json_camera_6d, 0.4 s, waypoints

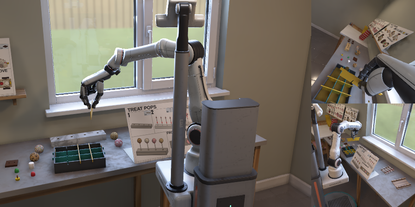R -330 7 1712, -11 95 29, -99 -7 -14, 0, tips 21 56 176, 34 75 178, 8 76 177, -14 61 79, -31 59 72. Base. Camera 832, 2 -95 -30
{"arm": {"position": [-0.330, 0.007, 1.712], "rotation": [0.109, 0.303, -0.947, -0.988, -0.069, -0.136], "gripper": 0.000, "thumb": [0.021, 0.056, 0.176], "index": [0.034, 0.075, 0.178], "middle": [0.008, 0.076, 0.177], "ring": [-0.014, 0.061, 0.079], "little": [-0.031, 0.059, 0.072]}, "base": [0.000, 0.000, 0.000]}

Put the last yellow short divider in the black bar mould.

{"arm": {"position": [-0.439, 0.132, 1.683], "rotation": [0.264, 0.320, -0.910, -0.957, -0.029, -0.287], "gripper": 0.001, "thumb": [0.022, 0.071, 0.171], "index": [0.032, 0.068, 0.175], "middle": [0.009, 0.069, 0.175], "ring": [-0.014, 0.061, 0.079], "little": [-0.030, 0.059, 0.073]}, "base": [0.000, 0.000, 0.000]}
